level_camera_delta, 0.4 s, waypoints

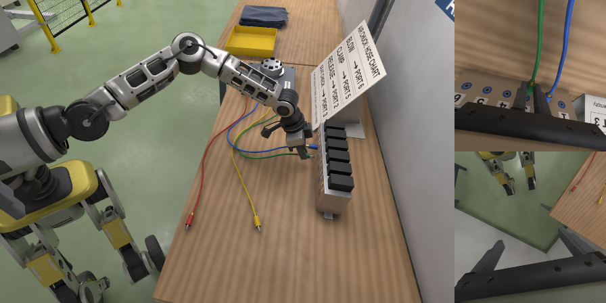R -319 273 118, 0 100 0, 85 0 53, 110. L 240 606 526, 41 91 -9, 20 0 98, 14. Base. Camera 665, -1 75 66, 100 1 0

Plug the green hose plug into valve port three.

R500500500 L519499496501500500486 B500500500
